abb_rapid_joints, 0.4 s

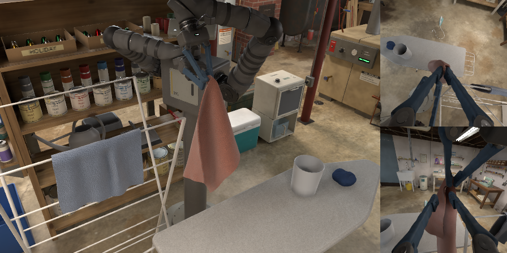R joints 127 -1 -87 108 -160 54 69, 382 335 1381, 50 86 -9, 85 -46 26, 29. L joints 168 33 -132 92 -130 152 39, 418 357 1424, 17 55 -82, 95 -30 0, 2. Camera 1200 898 1832, -67 -52 -53, -62 79 0
T_ROB_R: MoveAbsJ [127.4,-0.8,-87.3,108.1,-159.8,54.2,68.5], vmax, fine, tool0;
T_ROB_R: g_MoveTo 28.6;
T_ROB_L: MoveAbsJ [168.2,32.6,-131.8,91.8,-130.1,152.2,38.7], vmax, fine, tool0;
T_ROB_L: g_MoveTo 2.3;

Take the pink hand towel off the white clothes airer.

T_ROB_R: MoveAbsJ [127.0,-4.4,-88.2,103.5,-160.1,52.7,68.9], vmax, fine, tool0;
T_ROB_R: g_MoveTo 29.1;
T_ROB_L: g_MoveTo 0.2;
